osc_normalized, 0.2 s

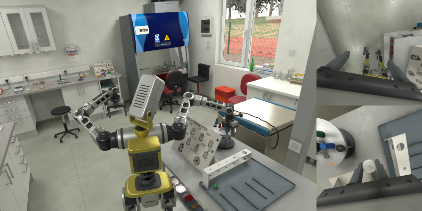R 187 -642 219, 3 -13 -99, -97 -26 1, 34. L 407 165 373, 0 0 -100, 0 -100 0, 110. Base. Camera -980 8 1004, 92 -10 -39, -14 -99 -7

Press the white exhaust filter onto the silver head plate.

[0.327, 0.014, 0.023, -0.002, 0.007, 0.051, 1.00, 0.000, 0.000, 0.000, 0.000, 0.000, 0.000, -1.00, 0.000, 0.000, 0.000]
